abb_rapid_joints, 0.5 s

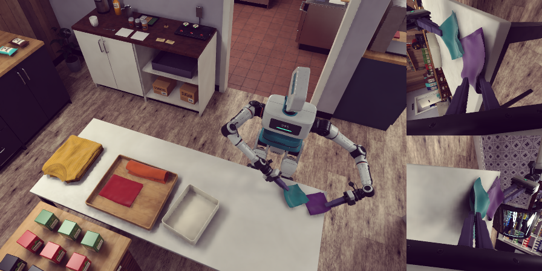R joints 101 19 -125 103 -17 2 20, 439 133 40, 12 83 -55, 8 54 84, 5. L joints -12 61 18 86 121 -72 -168, 453 404 29, 49 -74 -47, -26 39 -88, 26. Torso joints 272. Base. Camera 1506 -13 1721, -59 -25 -77, -39 92 -1
T_ROB_R: MoveAbsJ [100.7,19.2,-124.8,103.3,-17.3,1.8,20.1], vmax, fine, tool0;
T_ROB_R: g_MoveTo 5.1;
T_ROB_L: MoveAbsJ [-12.2,60.8,18.1,86.2,121.0,-72.2,-168.1], vmax, fine, tool0;
T_ROB_L: g_MoveTo 26.3;
Set_torso [272.3];
Set_base [0.0,0.0,0.0];

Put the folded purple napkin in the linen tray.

T_ROB_R: g_MoveTo 6.7;
T_ROB_L: MoveAbsJ [-12.2,60.2,17.9,85.3,120.9,-72.5,-169.2], vmax, fine, tool0;
T_ROB_L: g_MoveTo 3.8;
Set_base [0.1,0.0,0.0];
